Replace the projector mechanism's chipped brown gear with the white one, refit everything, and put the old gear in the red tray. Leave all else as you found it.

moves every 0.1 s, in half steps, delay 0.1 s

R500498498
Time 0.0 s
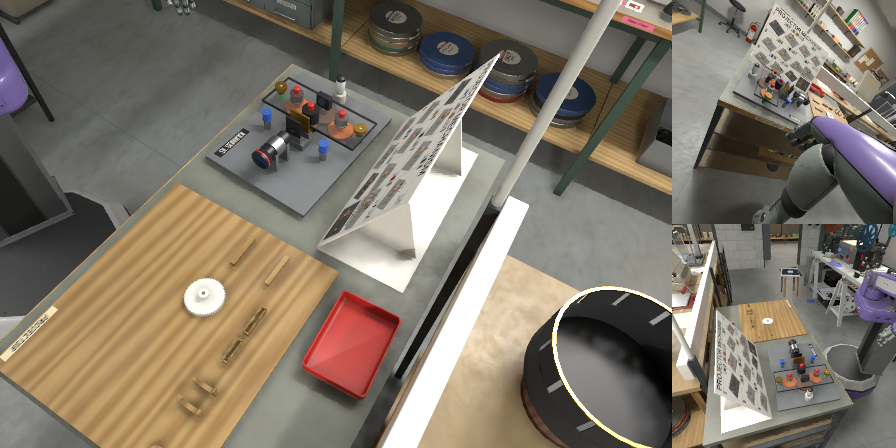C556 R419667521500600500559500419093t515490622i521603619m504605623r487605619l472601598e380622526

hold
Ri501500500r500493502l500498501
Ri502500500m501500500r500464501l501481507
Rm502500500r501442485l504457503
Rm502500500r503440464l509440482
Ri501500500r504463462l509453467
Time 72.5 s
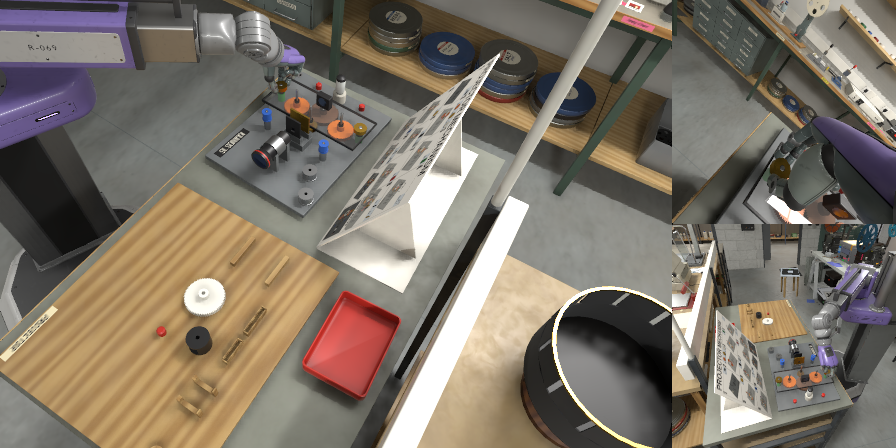C556 R480694481500600499538501593021t517528622i524564623m506565622r492529566l483531557e447642450

R504498498502484502500i500500499
R502498498502540502500t498500499i500500499m500501499
R500500500500586500500t499500499i500500499m500502500
R498498500500612500500t500498499i499503500m500504500
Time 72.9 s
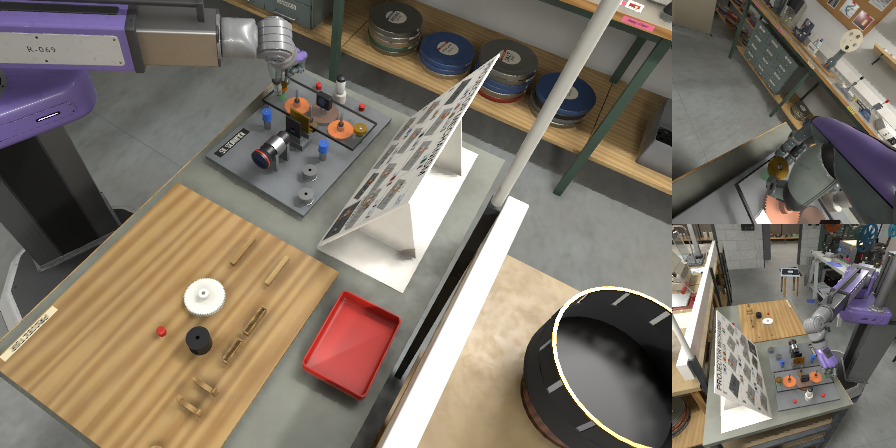C556 R480694481500600500520500598025t517526622i524566622m506566622r492528568l483530559e453642449

R498498500500622498500t500494500i499508501m500507501r500501503l500500502
R498496500500622498500i500508501m500506501r499502505l499501505
R498496500500620498500t499496500m500504500r499502506l499500504
R498496500500620498500t499499501r499502506l499501508
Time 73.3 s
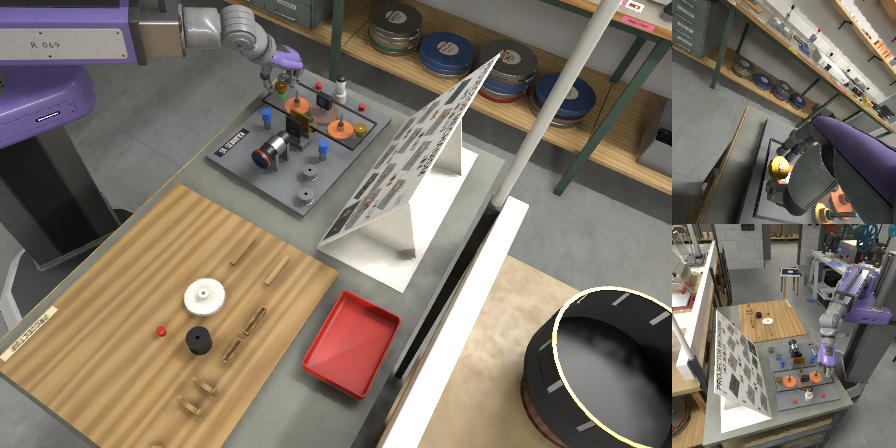C556 R480695481498600500583501556037t516521621i523573623m506573623r492529571l483531561e436642456

R498496500498620496500m500501500l500501507
R500496500496622498500r500501503l500502506
R500496500496624498500
R502496500498626498500t500503500i500498500m501498500l500501502
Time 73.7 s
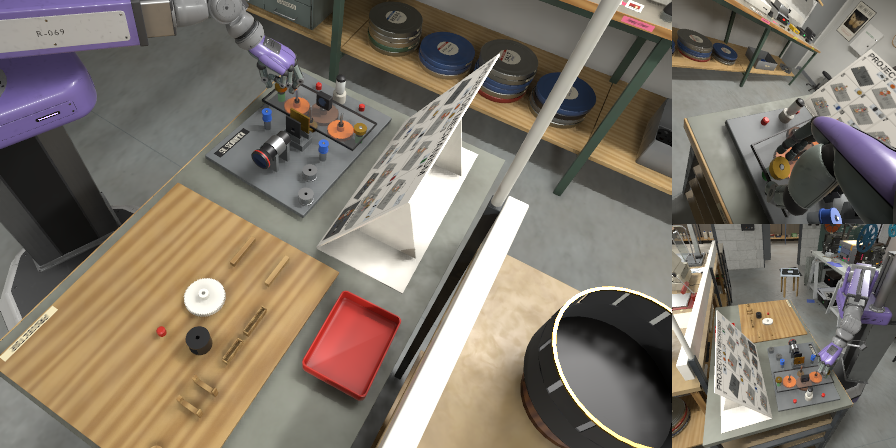C556 R480694481499600501598502480040t515520622i524575623m506575623r491531578l482532569e429642472

R500498498498626498500t500506500i500495500m500496500
R500498500498624500500i500495500m500495500
R500498500496606502500t500505500i500494500m500495500
R500496500496584502500t500502499i500498500m500499500
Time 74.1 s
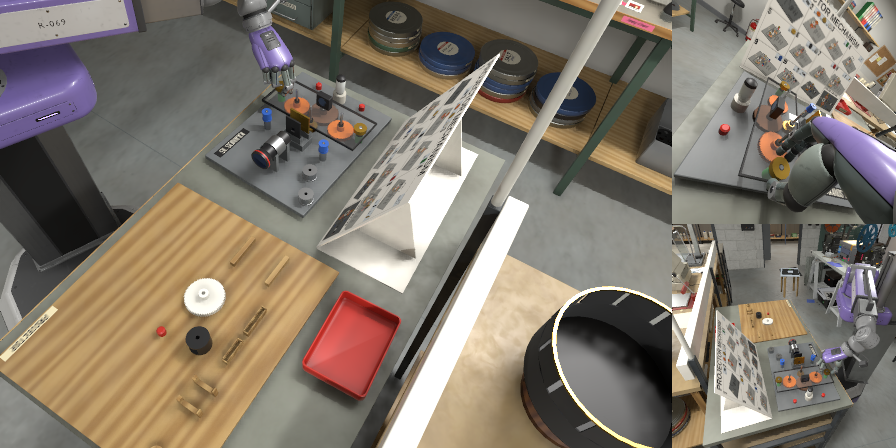C556 R480694481501600502551501414031t516525622i524571623m506570623r491532578l482532570e440642490

R498498498498550502500t500510497i499495499m500495498r500499497l501500499
R498498498498522502500t499502500i500498500m500497500r500500499l500500501
Rt500507498i500495499m500495499r500499498l501500500
Rt501515495i499491498m499491497r500499496l501499497
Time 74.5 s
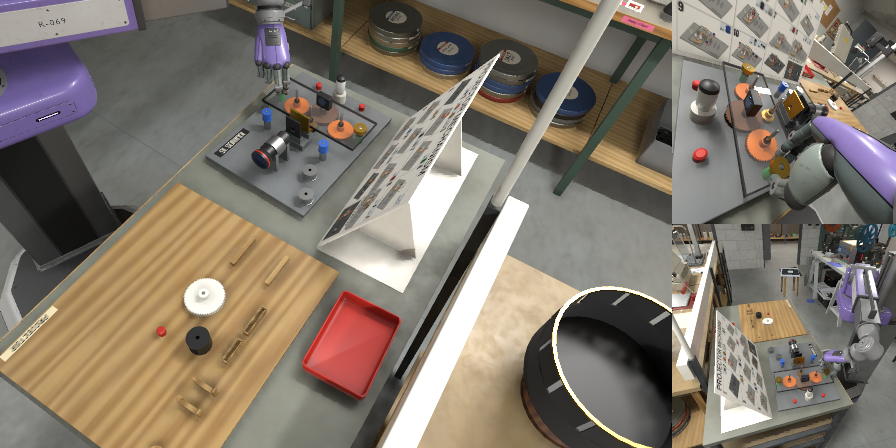C556 R480694481500600500514500401024t515529621i524567623m506568623r491531578l482532569e450642496

Rt502522491i498489497m499488495
R498498498500486500500t502519493i498491498m499490496r500499496l502499496
R498496498500460500500i498490498m500489496r500499496l502500496
R498496498502428500500t502519493r500499496l501500496
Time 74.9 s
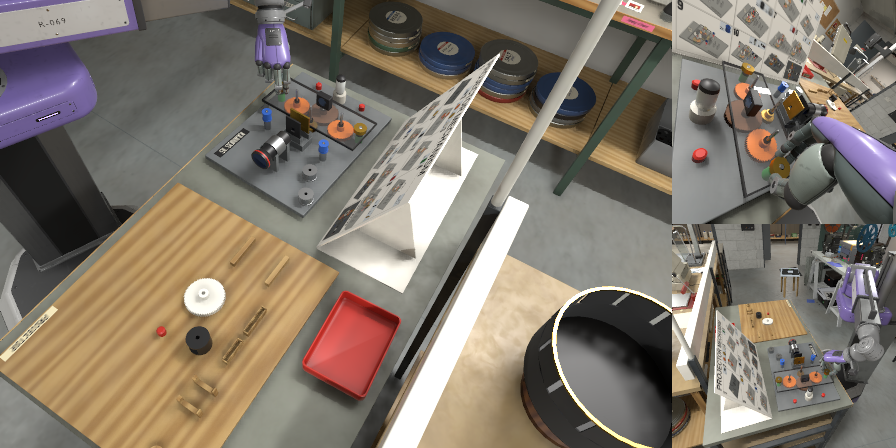C556 R480694481500600500517500401021t516530621i523565623m506567623r491530574l483531566e449642496

R500498498502400500500t500518494m500490497r500499496l501499496
R500498498502382500500t500516494i499491498m500491497r500499496l500499496
R500498498500376498500t499514495i500493498m500493497r500499496
R500500498502376498500t499511496i500495499m500495498r500499496l500500498
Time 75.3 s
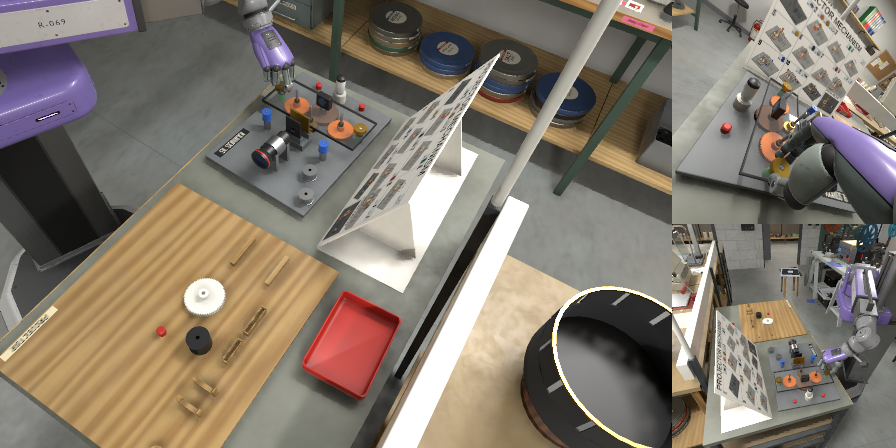C556 R480694481499600500569501428021t517530621i523565623m506566622r492529570l484530560e436642486

R500500498502376498500t499510497i500496499m500496499r500500496l500501498
R500498498502376498500t499511497r500500496
R500498498502380498500t500515495i499495499m500494498
R502498498504380498500r500500497
